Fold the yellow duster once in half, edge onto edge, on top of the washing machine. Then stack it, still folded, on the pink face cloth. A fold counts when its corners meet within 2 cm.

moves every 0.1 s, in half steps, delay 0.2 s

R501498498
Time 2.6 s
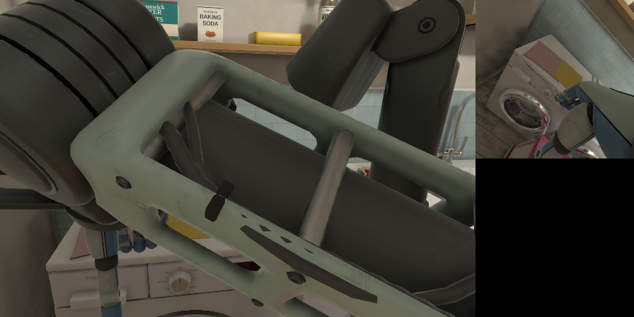C518 R475551310499600500481500598080t513490603i518589604m503590605r489590602l476588586e576548269

hold
R506492499500498500500
R512484497500494500500
R519474491500488500500e529478511
R524466490500484500500e539468518
R530456489500482500500e547460524
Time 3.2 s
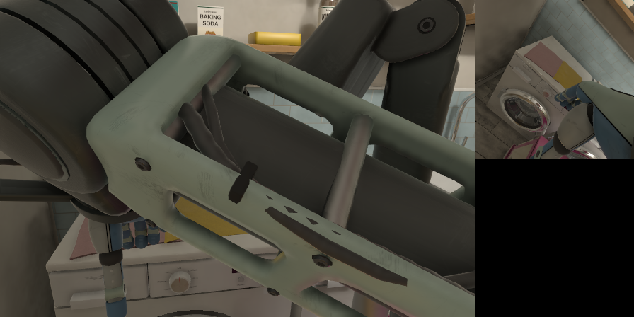C518 R477548309500600500476500597080t513490603i518589604m503590605r489590602l476588586e579546270

R534450490500478500500e552456530
R539442494500474500500e558450539
R540440499500472500500e561446549
R540438502500470500500e561442559
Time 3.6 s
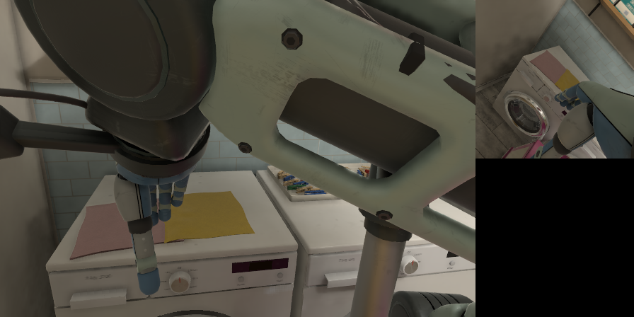C518 R484537307500600500460500592080t513490603i518589604m503590605r489590602l476588586e590536277

R540438506500466497500e561440569
R536440511500464497500e557442578
R532442518501462498500e552440589
R524446522502460497500e543442598
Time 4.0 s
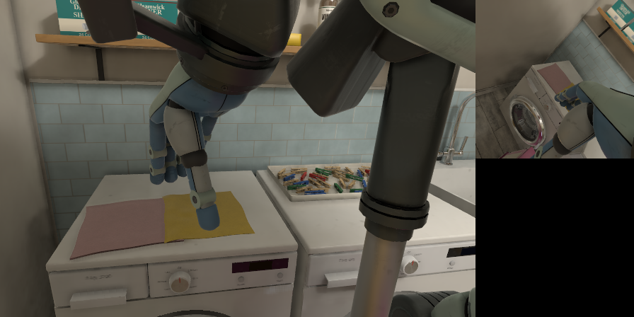C518 R492524309501600500439501579080t513490603i518589604m503590605r489590602l476588586e604523291

R513456527502460497500e529448600
R495466551501468498500e515452605
R464488622500490503500e492454610
R432518710499518509500e471458612
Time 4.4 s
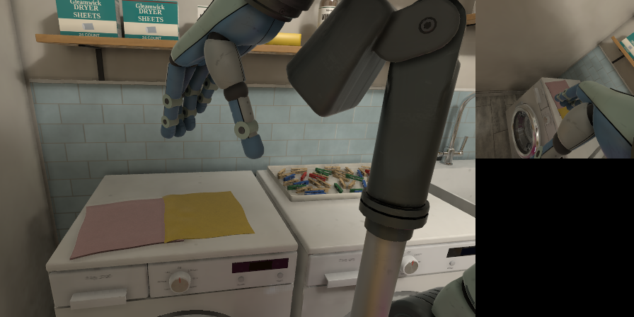C518 R495514316502600502419501559080t513490603i518589604m503590605r489590602l476588586e610512313

R426552763499536512500e460466610
R441586793500544510500e455474606
R466616806501548508500e455482603
R494636795503548507500e456488599
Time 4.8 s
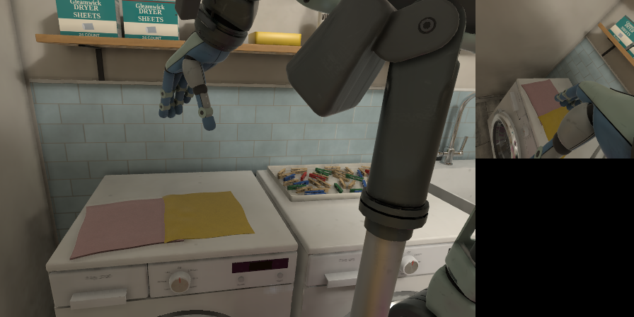C518 R479528378496600502437496578080t513490603i518589604m503590605r489590602l476588586e602504338

R522648760503542502500e460494592
R541650720503534500500
R552644681501526498500
R560636649501522498500
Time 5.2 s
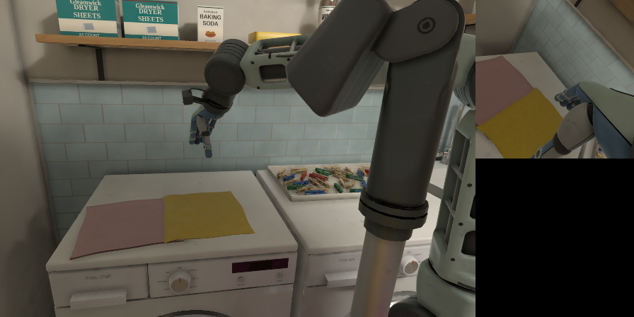C518 R483557427496600503459495591080t513490603i518589604m503590605r489590602l476588586e593502359

R560620612500516497500
R553600583500512497500
R545578560498510499500e484506533
R535558540498506499500
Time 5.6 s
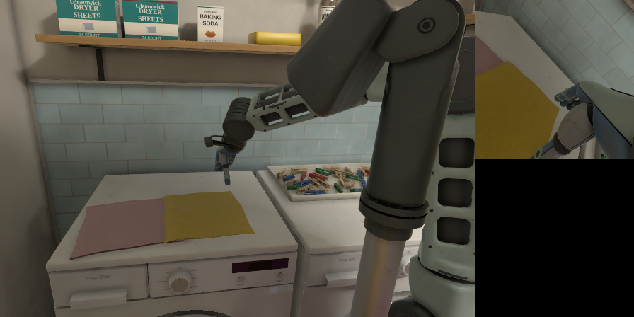C518 R495584454499600503471497596080t513490603i518589604m503590605r489590602l476588586e589504374

R520534520498504499500
R511514508
hold
hold
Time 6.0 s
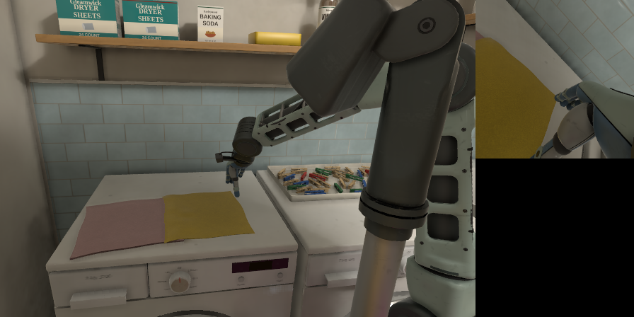C518 R500593460499600501474499597080t513490603i518589604m503590605r489590602l476588586e587504377

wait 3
R501496498
R502496497
hold
R500498497
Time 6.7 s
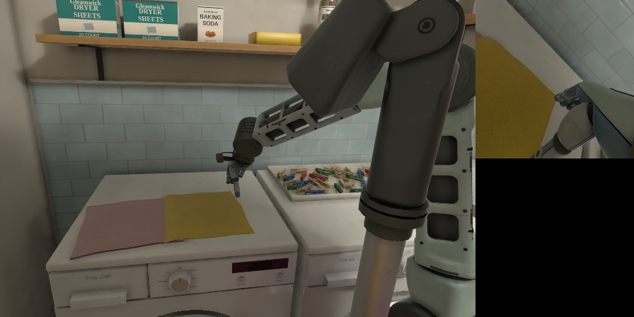C518 R500593460499600501474499597080t513490603i518589604m503590605r489590602l476588586e587504377

hold
hold
R500508500
R500522500
R498532499
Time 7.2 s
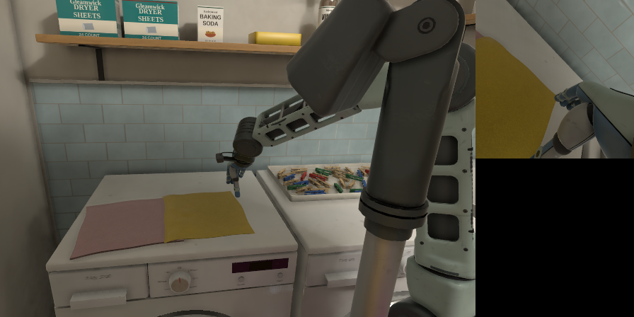C518 R500594460499600501474499597080t513490603i518589604m503590605r489590602l476588586e586504377

R497538500
R497540500
R500540500
R500534500
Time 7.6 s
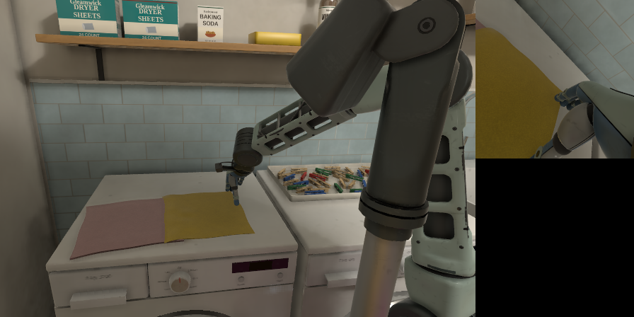C518 R499602460500600501474499597080t513490603i518589604m503590605r489590602l476588586e584505381

R498528499
R500520497
R501510498
R503508500
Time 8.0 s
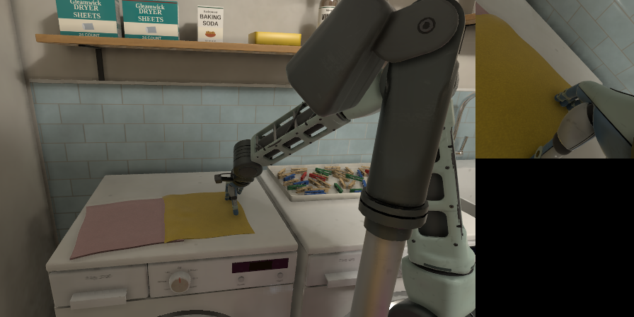C518 R499609460499600501474498597080t512489603i518589604m503590605r489590602l476588586e582506384

hold
R501508498
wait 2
R507506500
R515504503
R525504506m500500501
R537504507t499501500
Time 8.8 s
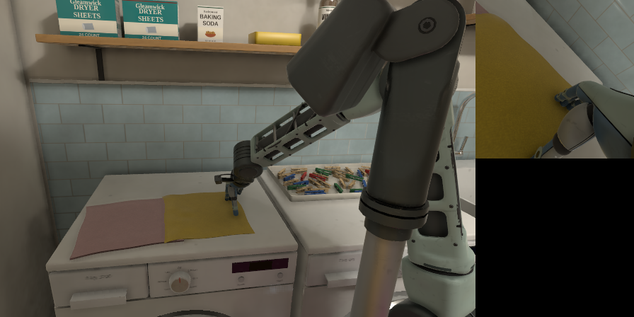C518 R500609461499600501474498597080t514489603i518589604m504590605r489590602l476588586e582506384

R543504509
R546504511
R546504511t498501500m499499501
R541504508m498499501
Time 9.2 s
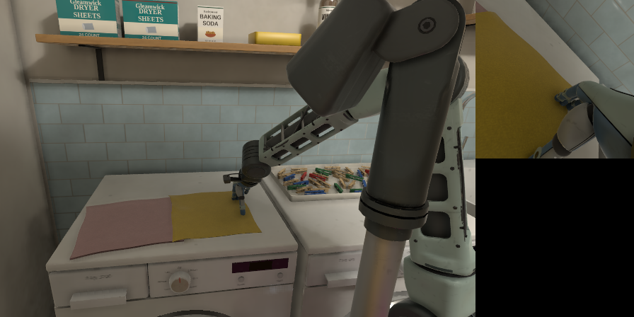C518 R507609463499600502474498597080t514489603i518589604m504591605r489590602l476588586e586505381

R533504506m498498501
R524504505t497501500
hold
R507506500
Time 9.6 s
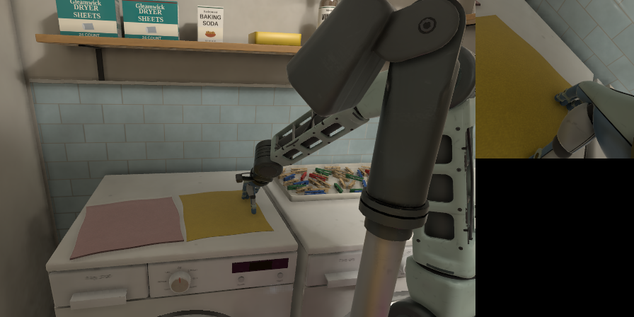C518 R514608465499600502474498597080t514490603i518589604m504591605r489590602l476588586e588504379

Rm499497500
hold
hold
Rt499502500
Rm499497501
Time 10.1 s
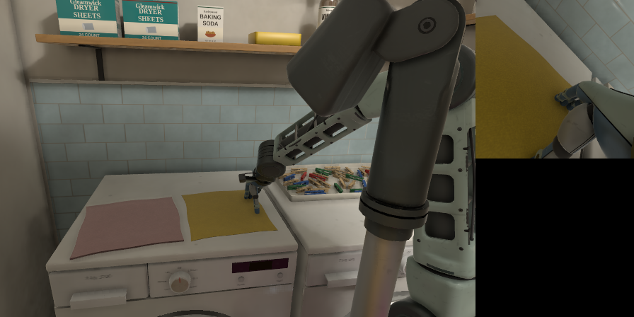C518 R515609465499600502474498597080t512489603i518589604m503590605r489590602l476588586e588504379

Rt499503500
Rt500503500m499496501
Rt500504501
hold
Rt501503501
hold
Rm499496501
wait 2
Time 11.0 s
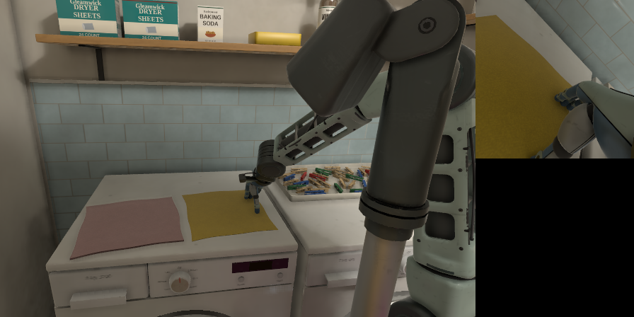C518 R516609465499600502474498597080t512491603i518589604m503590605r489590602l476588586e588504379

Rm500495502
Rt502502501
hold
hold
Rt502502500
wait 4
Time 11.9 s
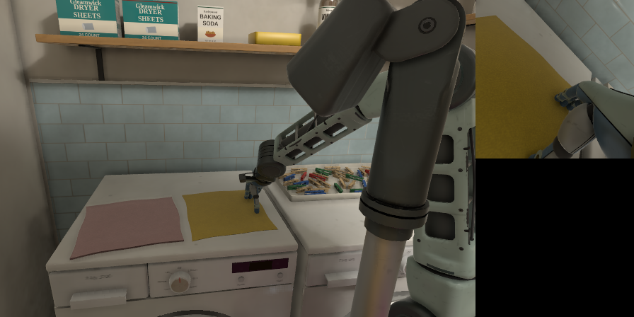C518 R516608465499600502474498597080t514492603i518589604m503590606r489590602l476588586e588504379

Rm500495501
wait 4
Rt500501500m500495500
hold
hold
R501504498t500502501
Rm500497501
R501502498
R501492498
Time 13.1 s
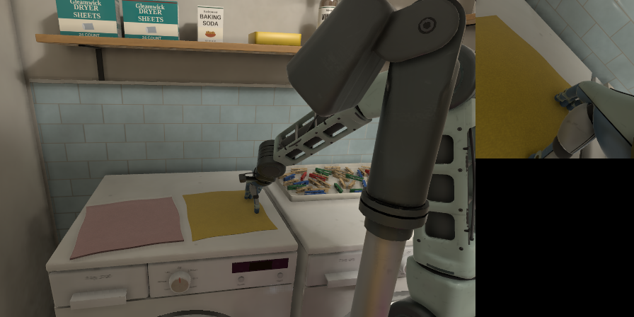C518 R516609465499600502474498597080t513492603i518589604m503588605r489590602l476588586e588504379

R502480497500498500500t500503500i500499500m500496501r500499500l500499500
R501474496500492500500t499500500m500499500
R502472494500484500500t499499501i500497501r500497500l500498501
R503470490502478501500t499498501
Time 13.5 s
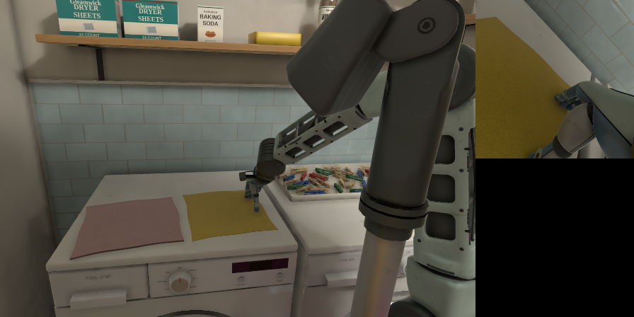C518 R516606465499600501473498596079t514495603i518588604m503585606r489589602l476587586e589504377

R504468481502476501500t500502501i500496501m500498500r500496500
R508468471500472500500r500497500l500498501
R511470461500470500500t500505500i500496500m500496500r500496500l500499501
R512474449500468500500t500507501i500497501m500499500r500496500l500496502
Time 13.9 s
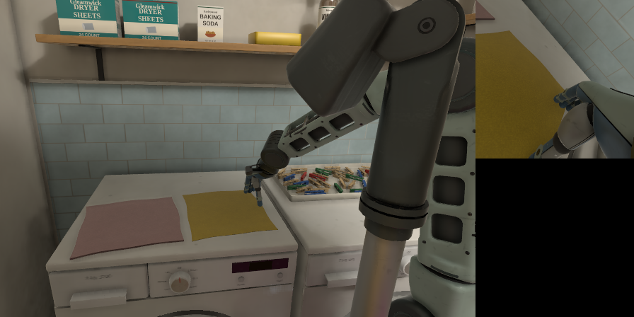C518 R517600462499600502457498590078t513494605i518584606m503585605r490586602l476586587e593503369

R515480442500466500500t500520501i500491501m500495500r500495500l500495503
R516488440502466501500t500502500i500499500m500499500r500496500l500498501
R514494443502466501500t500512500i500494500m500496500r500496500l500497502
R513498448500468500500t500495499i500502499m500496500r500496500l500499500
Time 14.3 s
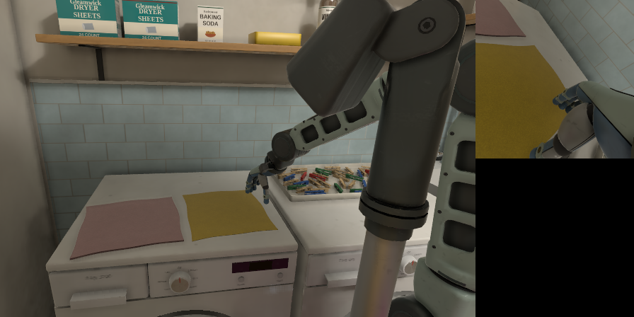C518 R520595451498600502437497577060t513507606i518578607m503581605r490580602l476581589e598502357

R512502452500470500500t500499499i500499499m500495500r500495500l501497501
R508504461500472500500i500499499m500495500l500496501
R508506469499476502500t500500499i500497500m500496500r500497500l500497501
R506508477499482502500t500502500i500499500m500499500
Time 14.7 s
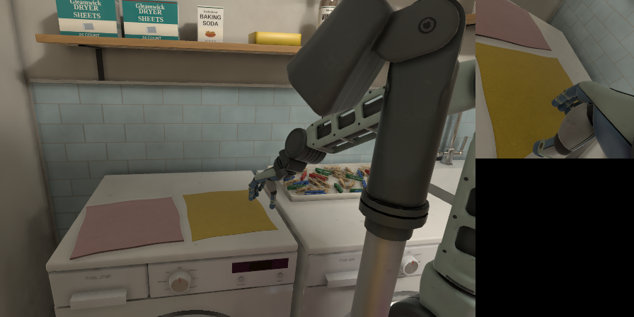C518 R522595440497600502420496560058t513506605i518577606m503576605r490575602l477577591e603502351

R505508484500486500500t500513499i500493500m500497499
R501504491t499500500i500498500m500499500
R501500496500498500500t500497500l499503499
hold
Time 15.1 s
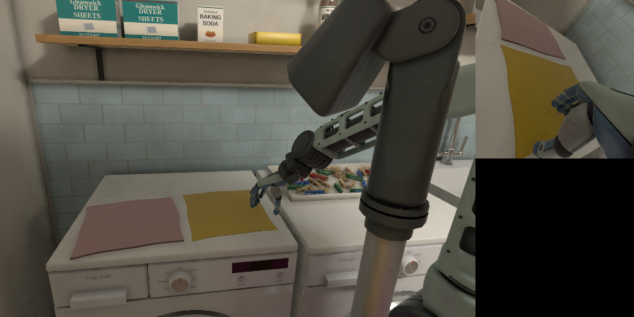C518 R523597436497600502413496550048t513512604i518572605m503573605r490573602l477573592e605502351

hold
hold
R500502500
R500516500
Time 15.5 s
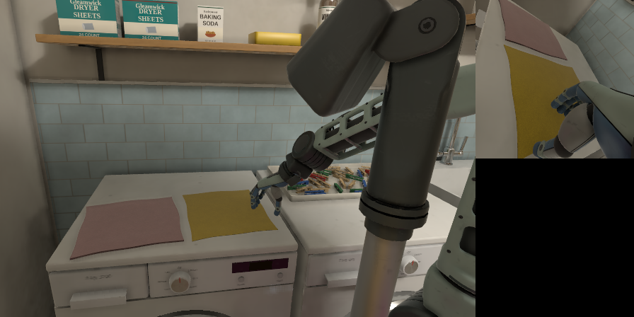C518 R523597436497600502413496549054t513506605i518573606m503573605r490573602l477573592e605502351

R498530499
R498536499
R498536499
R501530498
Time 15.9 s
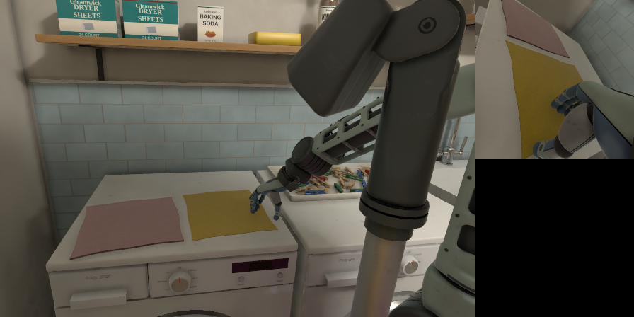C518 R523603436497600502413496549054t513506605i518573606m503573605r490573602l477573592e603502355

R501522498
R501516498
R500510500
R500510497
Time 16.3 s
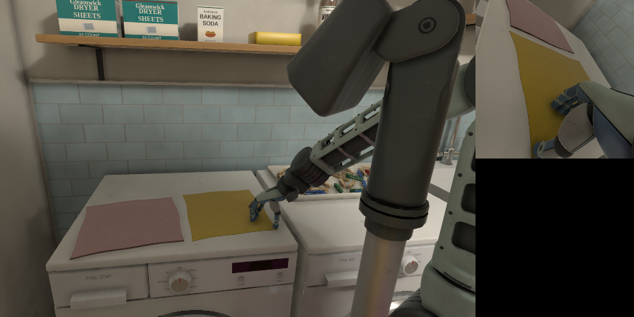C518 R523608436497600502413497550054t513506604i518573606m503573605r490573602l477573592e601502358

R500510497
hold
Rt499501501
hold
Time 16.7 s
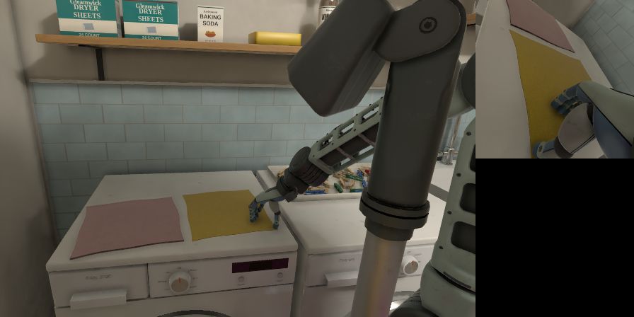C518 R523608436498600501413498550055t513505604i518573606m504573605r490573602l477573592e601502358

R500508497
R500506497t499505500i500497500m500496500r500496500l500498499
Ri500496500m500495500r500495500
Rt499504500i500496500m500495500r500495500
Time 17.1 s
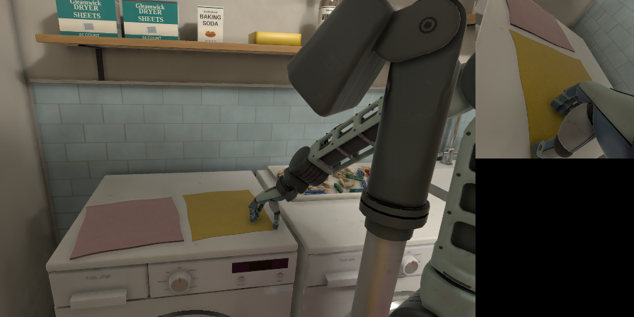C518 R523608437498600501413498550054t514506605i518572606m504572605r490572602l477573592e601502358

Rt499505500i500495500m500495500r500495500l500496500
Rt499506500i500496500m500495500r500495500l500494500
Ri500495500m500495500r500495500
Ri500495500m500495500r500495500l500495500
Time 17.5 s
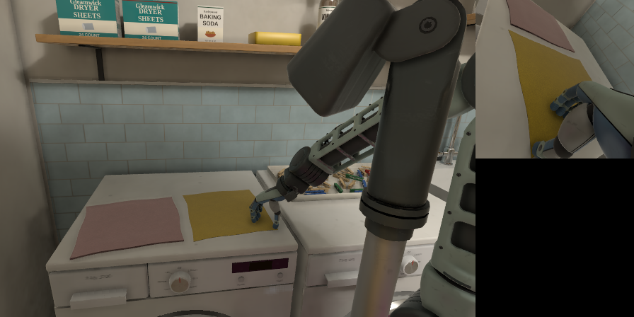C518 R523608436498600501413498550048t514506604i518567606m504567605r490566602l477568592e601502358

Ri500494500m500495500r500495500l500495500
R500506497i500494500m500495500r500495500l500495500
Rt499502500i500494500m500495500r500495500l500495500
Ri500494500m500495500r500495500l500495500
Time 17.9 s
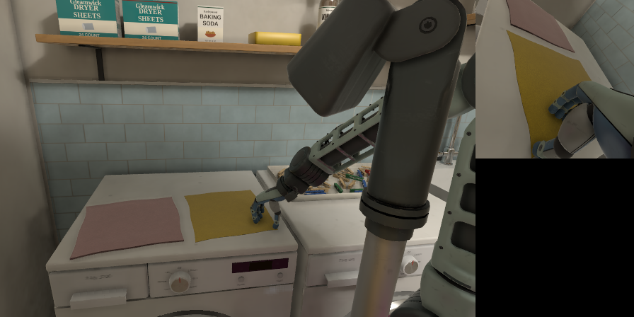C518 R523608436498600501413498550042t513506604i518560606m504561605r490560602l477561592e601502358

Ri500494500m500495500r500495500l500495500
Ri500494500m500495500r500495500l500495500
Ri500493500m500495500r500495500l500495500
Ri500493500m500495500r500495500l500495500
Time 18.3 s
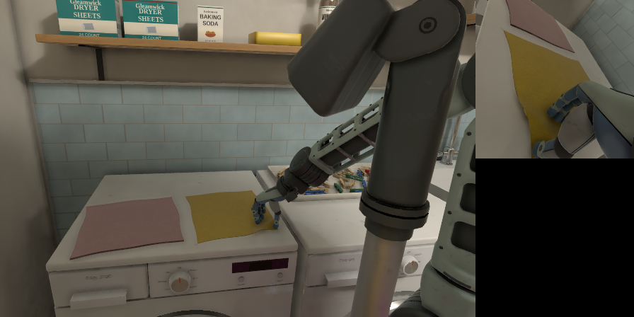C518 R523608436497600501413497550036t513506604i518554606m504555605r490554602l477555592e601502358

Ri500493500m500495500r500495500l500495500
Ri500492500m500495500r500495500l500495500
Ri500492499m500495500r500495500l500495500
Ri500497499m500495500r500495500l500495500
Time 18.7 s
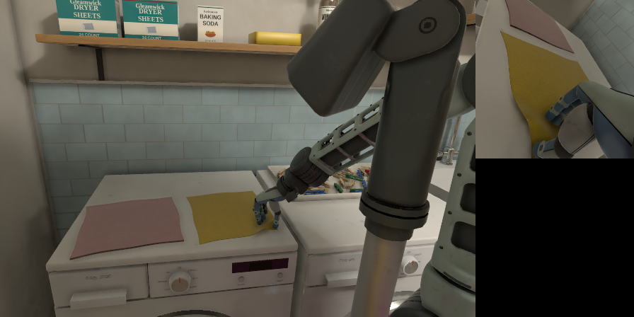C518 R523608436497600502413496550030t513506604i518548607m504549606r490547602l477549592e601502358

Ri500500499m500495500r500495500l500495500
Rm500495500r500495500l500495500
Ri500503500m500495500r500495500l501495500
Rm500495500
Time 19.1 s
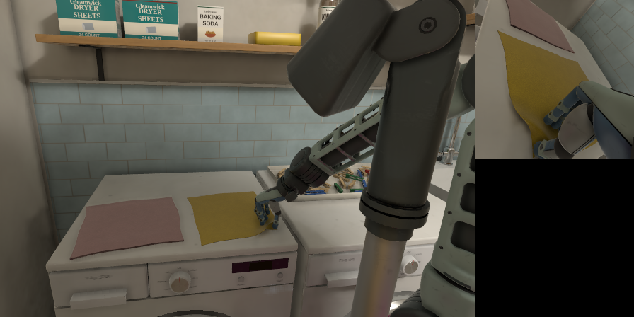C518 R523608436497600501413497550022t513507604i517541605m504543605r490542603l476543592e601502358

R500506497t501525497i499489495m500497498
Rt503542488i498480489m501493495
Rt506553477i497476484m501490493
Rt506542478i498483488m502489495
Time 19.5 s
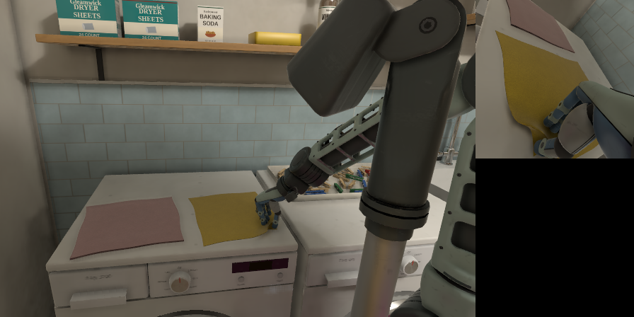C518 R523608436498600501413497550001t513521603i516532601m503536603r490538602l477540592e601502358

Rt506541478m502491496
Rt506541477
Rt506541476
Rt506542475
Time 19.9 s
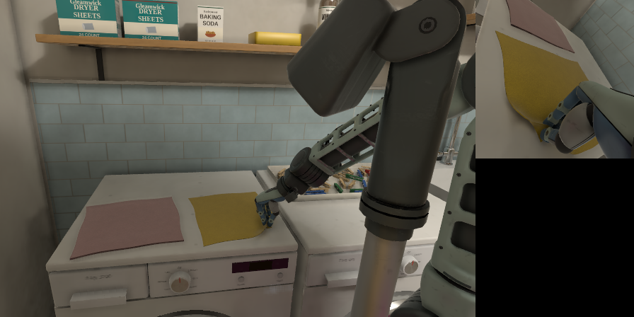C518 R523608436497600502413497550000t513524603i517534603m504535603r490538602l477539592e601502358

R500500497
R490480500500500497500
R480458503497500493500m502490494
R473448507496502492500i497480486
R469448512495502494500
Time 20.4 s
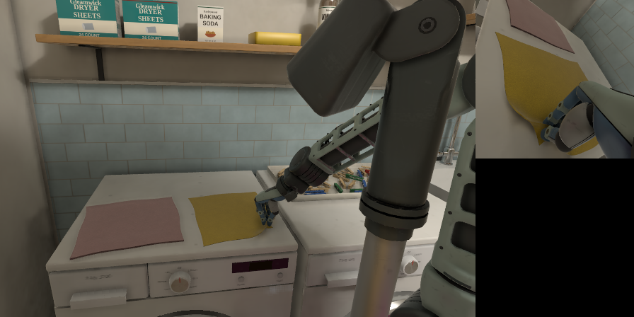C518 R521604437499600501413499549000t513525603i517535603m503536604r490538602l477539592e601502357

R464454516495502494500
R461462516497502493500
R454466519497500493500
R449470523496500492500
